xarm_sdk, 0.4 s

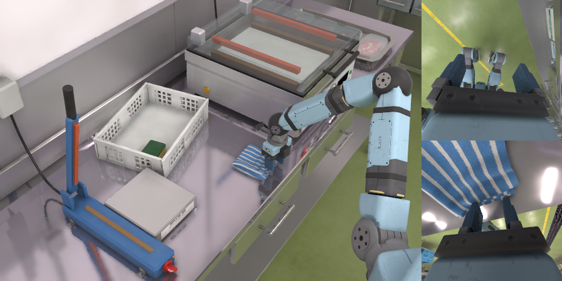R 196 -767 878, 1 2 -100, -83 -55 -1, 42. L 575 -14 1031, 0 0 -100, 0 -100 0, 94. Camera 609 420 2071, -11 -74 -66, -99 15 1
right.set_servo_cartesian([195.7, -766.6, 878.0, -179.2, 0.5, -56.3])
right.set_gripper_position(376)
left.set_servo_cartesian([575.4, -14.0, 1030.6, -180.0, 0.0, 0.0])
left.set_gripper_position(850)

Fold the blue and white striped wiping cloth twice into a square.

right.set_servo_cartesian([195.9, -766.9, 865.3, -179.2, 0.5, -56.3])
left.set_servo_cartesian([575.3, -13.9, 1030.7, -180.0, 0.0, 0.0])
